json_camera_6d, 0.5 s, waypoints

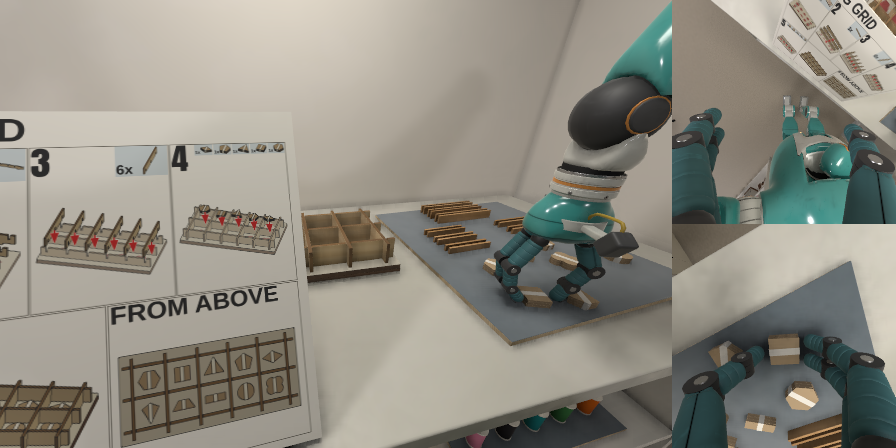R 296 97 350, 0 91 42, -99 -7 14, 42, tips 0 -30 146, 12 29 146, -12 29 146. L -273 -155 -118, 0 91 42, 70 -30 65, 126, tips 0 75 145, 12 -74 147, -12 -74 147. Base. Head -46 25. Camera 264, 0 -91 -42
{"right": {"position": [0.296, 0.097, 0.350], "rotation": [-0.158, 0.416, -0.896, -0.987, -0.070, 0.142], "gripper": 0.042, "thumb": [0.000, -0.030, 0.146], "index": [0.012, 0.029, 0.146], "middle": [-0.012, 0.029, 0.146]}, "left": {"position": [-0.273, -0.155, -0.118], "rotation": [-0.716, -0.296, 0.632, 0.698, -0.303, 0.649], "gripper": 0.126, "thumb": [0.000, 0.075, 0.145], "index": [0.012, -0.074, 0.147], "middle": [-0.012, -0.074, 0.147]}, "base": [0.000, 0.000, 0.000], "head": [-0.798, 0.438]}

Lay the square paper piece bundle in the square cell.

{"right": {"position": [0.297, 0.099, 0.351], "rotation": [-0.157, 0.416, -0.896, -0.988, -0.069, 0.142], "gripper": 0.032, "thumb": [0.000, -0.025, 0.146], "index": [0.012, 0.024, 0.146], "middle": [-0.012, 0.024, 0.146]}, "left": {"position": [-0.273, -0.155, -0.118], "rotation": [-0.716, -0.296, 0.632, 0.698, -0.304, 0.649], "gripper": 0.126, "thumb": [0.000, 0.075, 0.145], "index": [0.012, -0.074, 0.147], "middle": [-0.012, -0.074, 0.147]}, "base": [0.001, 0.000, 0.000], "head": [-0.785, 0.432]}
